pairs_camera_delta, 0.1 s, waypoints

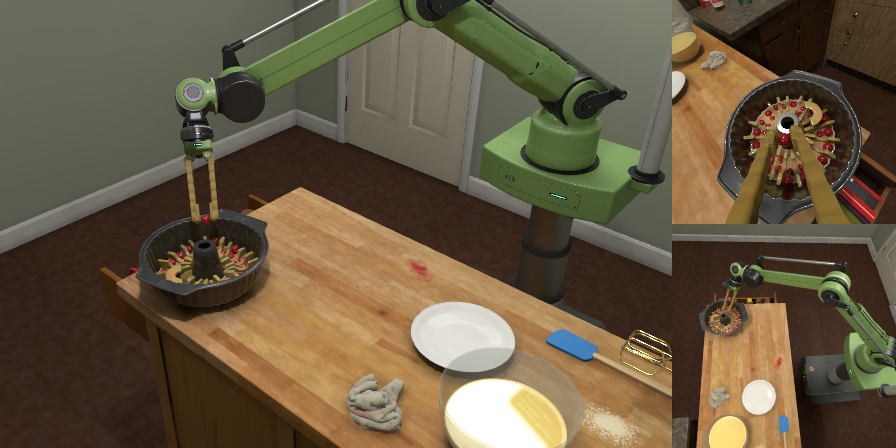R -277 -19 1462, 12 99 -12, -98 10 -16, 18. Camera 1798, 1 -84 -54

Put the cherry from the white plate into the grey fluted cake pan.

position x=-15 y=+1 z=+9 rotation rx=+0.0 ry=+0.1 rz=+0.4 grip=-1
